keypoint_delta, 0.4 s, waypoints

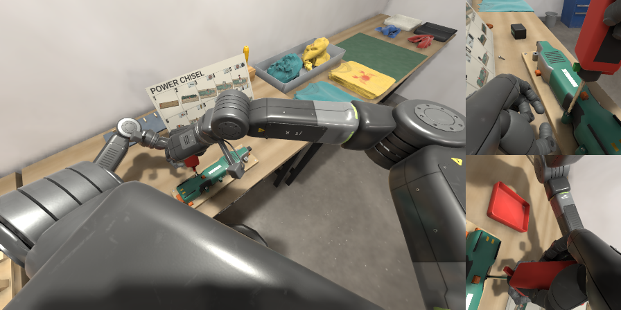R -127 390 247, -16 91 39, -94 -2 -35, 31, tips 15 23 124, 18 68 125, 5 69 125, -12 69 122, -28 63 109. L -173 530 291, 38 74 -55, -82 0 -57, 5, tips 17 -32 107, 18 -61 108, 6 -43 74, -10 -41 66, -21 -39 59. Base. Head 26 57. Camera 593, 0 84 54, 100 0 0

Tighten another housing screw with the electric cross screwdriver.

R500501500484500495513500505t504539485i502478492m501488496r501495499l500500500 L500500500496500497503500502t500500500i500500500m500500500r500500500l500500500 B500500500
